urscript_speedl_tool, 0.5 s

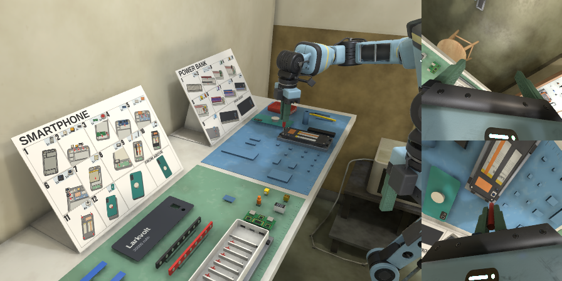R 272 503 1145, 1 100 0, 28 0 -96, 11. L 317 377 416, 0 100 0, 8 0 -100, 110. Base. Camera 1418, 0 46 89, 100 0 0

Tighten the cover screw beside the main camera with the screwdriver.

speedl(in_tool([0.000, -0.001, 0.003, 0.00, 0.00, -0.06]), a=5) # right
rq_move(246) # right
speedl(in_tool([0.000, 0.000, 0.000, 0.00, 0.00, 0.00]), a=5) # left
rq_move(0) # left
set_base([0.000, 0.000, 0.000])
